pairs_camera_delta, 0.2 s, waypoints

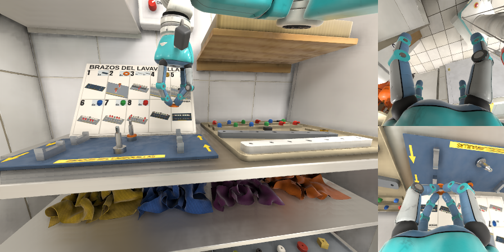R -38 -61 301, -7 94 34, -85 -24 48, 12, tips 0 -13 121, 14 0 121, 0 12 121, -14 0 121. L -404 17 -103, 0 98 20, 83 -11 55, 126, tips 0 73 123, 73 0 123, 0 -73 123, -73 0 123. Base. Head -34 12. Camera 123, 0 -98 -20

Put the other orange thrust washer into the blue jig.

R: position x=-49 y=+6 z=-19 rotation rx=-1.5 ry=+3.5 rz=-2.4 grip=-12 thumb thumb_x=+0 thumb_y=+2 thumb_z=-1 index index_x=-5 index_y=+0 index_z=-2 middle middle_x=+0 middle_y=-5 middle_z=-2 ring ring_x=+5 ring_y=+0 ring_z=-2 | L: position x=+0 y=+0 z=+0 rotation rx=+0.0 ry=+0.0 rz=-0.1 | base forward=+0 left=+0 turn_left=+0.0
